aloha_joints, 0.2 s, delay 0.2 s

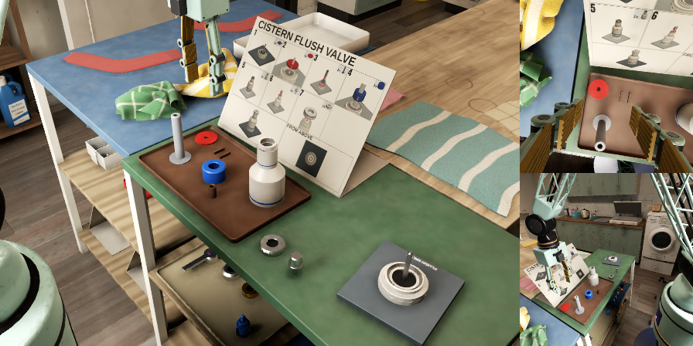R joints -14 28 114 0 38 21, 684 165 194, 0 0 -100, -11 -99 0, 80. Torso joints 155. Camera -86 -675 793, 60 52 -61, 66 -76 0
[-0.248, 0.494, 1.983, -0.005, 0.661, 0.363, 0.46, 0.155]

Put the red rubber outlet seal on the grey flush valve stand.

[-0.255, 0.530, 1.991, -0.005, 0.619, 0.188, 0.36, 0.155]
